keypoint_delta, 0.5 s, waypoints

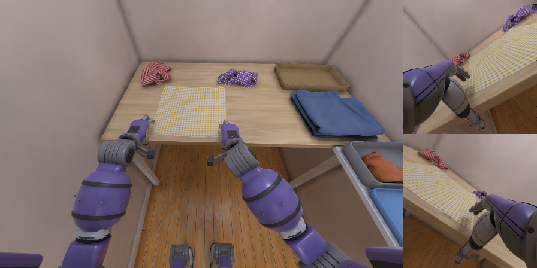R 91 496 329, 0 93 36, -1 -36 93, 96, tips 15 -11 123, 24 105 125, 7 106 126, -10 40 66. L -217 496 352, -1 93 36, 0 36 -93, 96, tips 15 11 123, 23 -105 124, 6 -105 125, -10 -40 66. Base. Head 0 54. Camera 1318, 0 81 58, 100 0 0

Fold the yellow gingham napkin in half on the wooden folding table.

R500508501500499498500501498t500500500i500500500m500500500r500500499 L500508501500497501501503494t500500500i500500500m500500500r500500499 B500500500
